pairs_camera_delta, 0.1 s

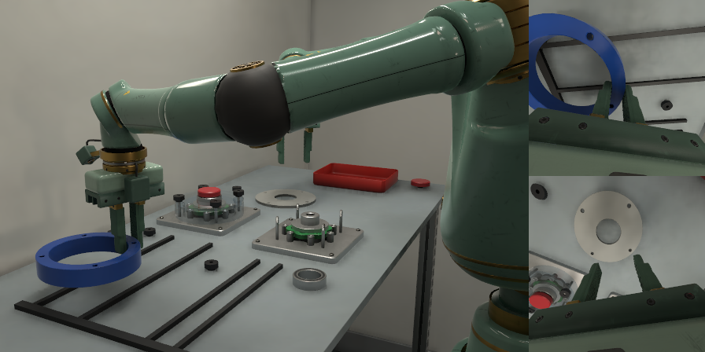R 70 -43 1294, 0 97 24, 98 -5 21, 52. L -214 105 861, 0 97 23, 72 -16 67, 18. Base. Camera 1195, 0 -97 -24

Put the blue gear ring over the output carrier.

R: position x=+1 y=+0 z=+0 | L: position x=+2 y=-27 z=-4 rotation rx=-0.3 ry=+0.0 rz=+0.4 grip=-18 | base forward=+0 left=+0 turn_left=+0.0
